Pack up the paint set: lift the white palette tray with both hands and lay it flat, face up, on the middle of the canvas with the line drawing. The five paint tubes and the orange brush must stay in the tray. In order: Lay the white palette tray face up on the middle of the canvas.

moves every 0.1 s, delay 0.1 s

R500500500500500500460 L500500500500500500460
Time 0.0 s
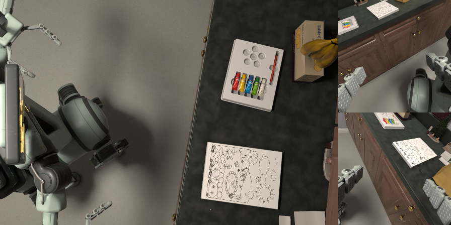C581 R468723209568553550565488425116e395765151 L407720329567554449442495419116e354752414

R503500502500500501460 L503500500500499500460
R508501507501500501460 L507501500499497501460
R518502514503501503500 L516502499498494502500
R529502522504501504460 L525502499496490503460
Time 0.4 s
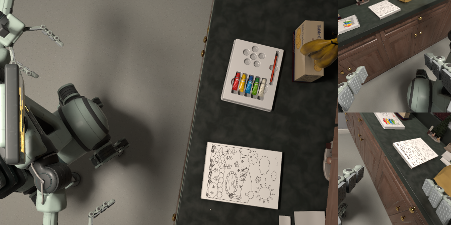C581 R470723211568553551565490425110e396764151 L409720329568554451445494417107e355751414

R537504528504501505460 L531503499495488503460
R540504530504502506460 L534504498495488503460
R541504530505502506460e536481501 L535504498495488502460
R541504531505502505500 L535504498495488502500
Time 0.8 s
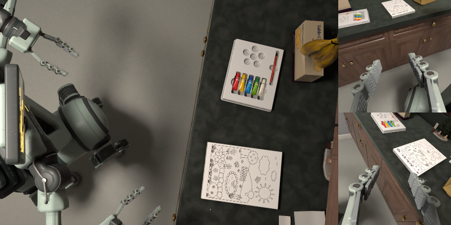C581 R489725225563557553563502423047e411753150 L426722328574555461463484408044e362746412

R541504531505502505500 L535505497495488502500
R541504531505502505500 L534505498495488501500
R541504530505502505500 L535505498494488501500
R541505530504502505500 L535505498494488501500
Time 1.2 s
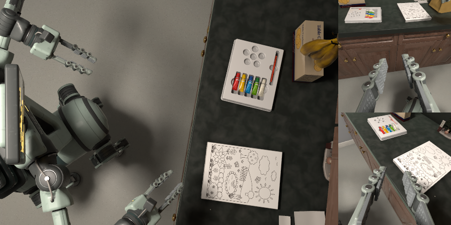C581 R505727237560558555561512422037e425748153 L439724327578555469479477405033e369743410

R542505531504502505500 L534506497494488500500
R542505531505502505500 L534506498494488500500
R541506531505502505500 L535507498494488500500
R541506530504503505500 L535507497494488500500
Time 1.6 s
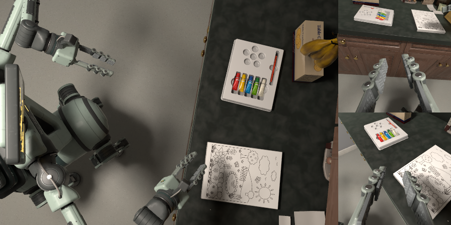C581 R524730250555560558558522421037e448748163 L455727326582554479496468405033e379741406

R542506530504503505500e541510536 L534507497494488499500
R542507531504502505500 L534508498494488499500
R541507531504502505500e533505536 L534509498494488499500
R541508530504503505500e529503536 L534509498494488499500
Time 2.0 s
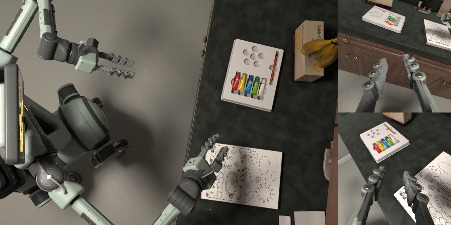C581 R542733264551562560553532421037e468753179 L470730325585552489513460409033e389740401

R541508530504503505500e527501538 L533509498494488498500
R541509530504503505500 L533510498494488498500
R540510530504503505500 L533511498493489498500
R540511530503503506500 L533512498493489497500
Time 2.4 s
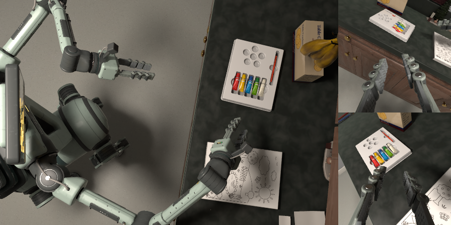C581 R563738279547563562546542422037e482753201 L487735324586550501530450419033e401742392

R540512531503503506500 L533514499494488497500
R540514531503503505500 L532515499494488497500
R538516529504503505500 L530516499493489496500
R535518527503503505500 L528517501493489496500
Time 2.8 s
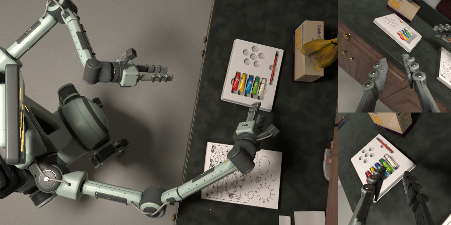C581 R580745293542565564539550423037e489749222 L501742323587547512541441430033e409745384

R529519524502503504500 L524517501494490496500
R521518519502503504500 L518515501495492496500
R514514512502503503500 L511512501496494497500
R507510506 L506508501497496498500
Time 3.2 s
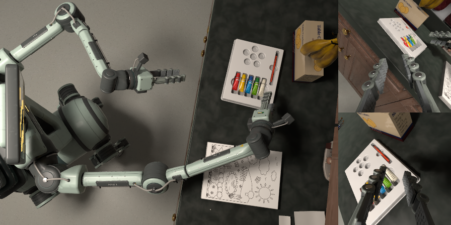C581 R589753301539566564533555423037e490744237 L509748324587544519546435440033e413749380

R503505502501501500500 L503504501
L501502500
hold
hold
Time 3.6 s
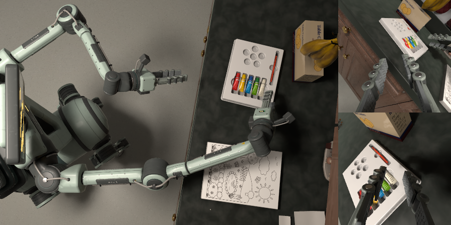C581 R590755302539566565532556424037e490744240 L510749324587544521547433443033e413751379

R501500500
R501505500
R500510501
R501512500
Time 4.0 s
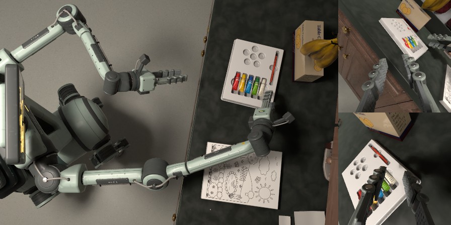C581 R591756302539566564532556424037e490744240 L510749324588544521547433442033e413751379

R501511500
R500508500
R499506499
R496504496
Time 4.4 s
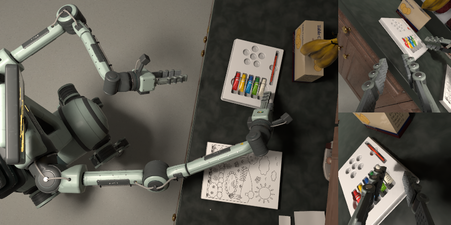C581 R591760302540565565532556424037e490748238 L510749324588544521547433442033e413751379

R491503491
R483502481
R475501473
R470501469
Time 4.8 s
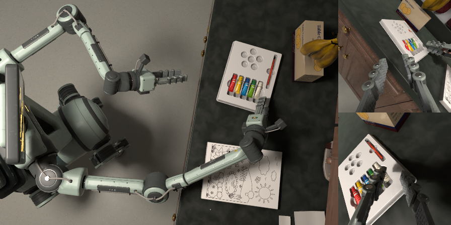C581 R585761296540565564532556423036e490754228 L510749324588544521547433442033e413751379

R469501469
R469501469
R470500470
R477500477
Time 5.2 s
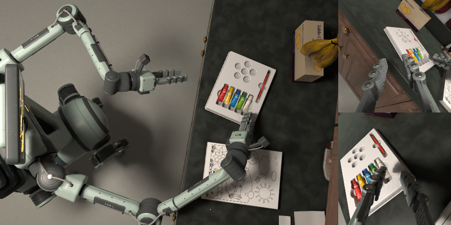C581 R571761282541565564532556423036e484761206 L510749324588544521547433442033e413751379

R486500486 L501500500
R494496494 L505501500
R500491499 L510503498
R506488503 L518505496
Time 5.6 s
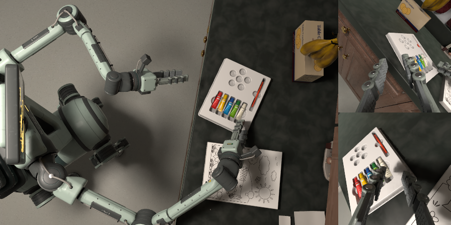C581 R566759277540565564532556424037e480762196 L512750324588544521547433442033e414751379

R513488507 L527506494
R524491514 L534508492
R532494519 L538508492
R535497521 L536508493
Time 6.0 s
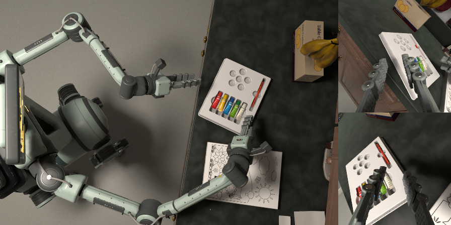C581 R576755283538566565532556424037e486757210 L527753321587544521548433443033e420752369

R534499520 L530507493
R525501515 L521504494e507494485
R515503509 L512502497e504491492
R508502503 L505500499e501495498
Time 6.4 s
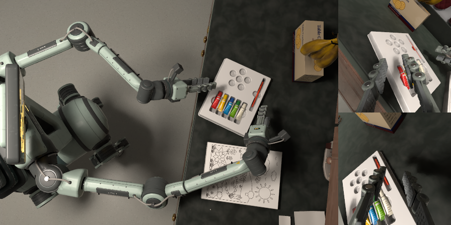C581 R587755289538566565532556424037e489750226 L537756318587544521548433443033e423750362

hold
hold
hold
R499500502500499500500 L498500499500498500500e500495499
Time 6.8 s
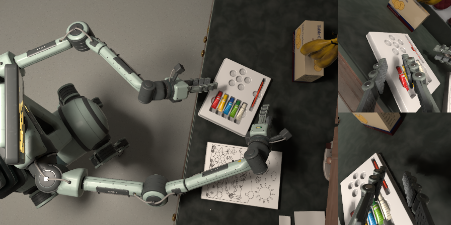C581 R587755289539566565532556424037e489750226 L537756318587544521547433442033e423749362

R497501504500497500500 L495500497500497500500e500491498
R496505505500496500500 L494505495500496500500e501489496
R495510506500496500500 L495511495500495500500e502489494
R494515506500496500500 L498514495500496500500e502491494
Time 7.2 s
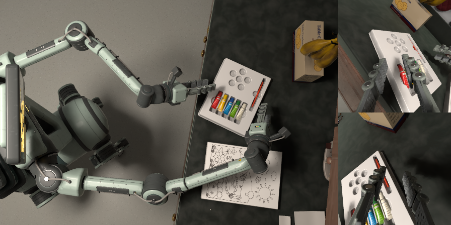C581 R586757292536566566536556425037e490752227 L535758316586544526551433445033e424745360

R493517505500497500500 L501516497e502499496
R493514504 L504514497e503503495
R493510503 L506511496
R492506503 L507506496
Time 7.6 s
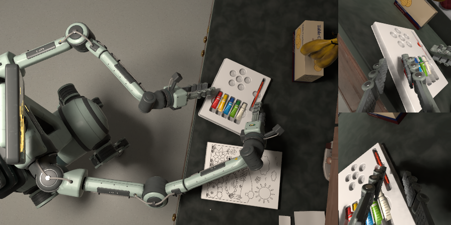C581 R583763293534566567538556426037e489756224 L536763315586544528551433446033e424745359

R492502504 L508502496
R491501504 L509500496
R491500505 L509500495500500500500e503492489
R491500508 L507500494e502491492
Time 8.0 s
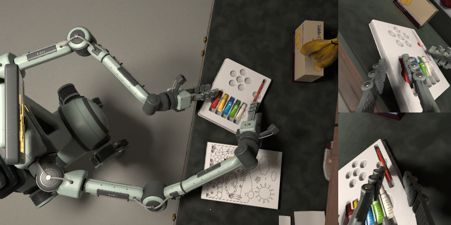C581 R580764294536566566538555425039e488759220 L539764314585544529553434447035e426746355

R492499509 L506499493e501493495
R492495509 L505495493
R492489509 L505489493
R492482509 L505481493
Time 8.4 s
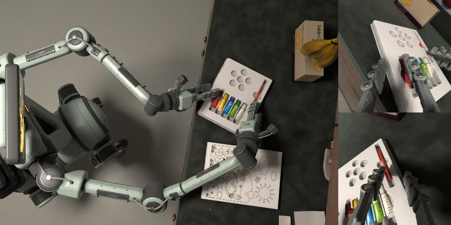C581 R580763293537566566538554425039e488759219 L539763314584545531554435447036e426741353

R493477509 L505476493
R493477509 L505476493
R492479509 L505479493
R492484509 L505484493
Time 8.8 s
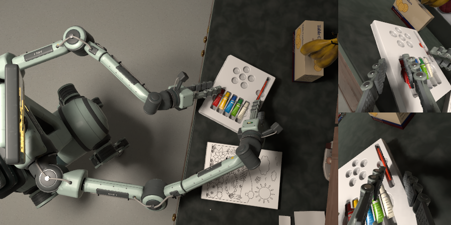C581 R580754294537566566538554425039e489754222 L539754314584545531555435447036e425737352

R492489509 L505489493
R493494509
hold
hold
